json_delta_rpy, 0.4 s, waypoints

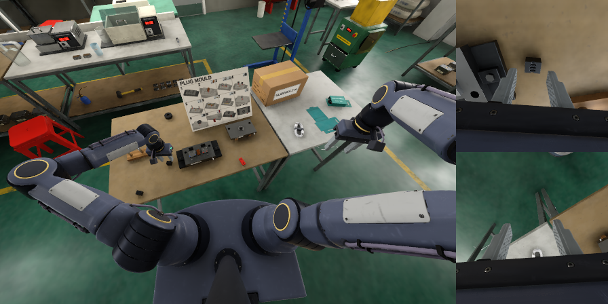R 290 -427 319, 0 0 -100, 27 96 0, 58. L 446 289 58, 0 0 -100, 5 100 0, 42. Base. Camera 39 -6 787, 50 -5 -86, -9 -100 0

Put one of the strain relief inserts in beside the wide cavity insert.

{"right": {"position": {"x": 0.3, "y": 0.2, "z": -0.4}, "rotation": {"roll": 0.0, "pitch": 0.0, "yaw": 0.1}}, "left": {"position": {"x": -2.5, "y": 0.6, "z": -31.1}, "rotation": {"roll": 0.0, "pitch": 0.1, "yaw": -0.5}}, "base": {"forward": -0.1, "left": -0.2, "turn_left": 0.0}}
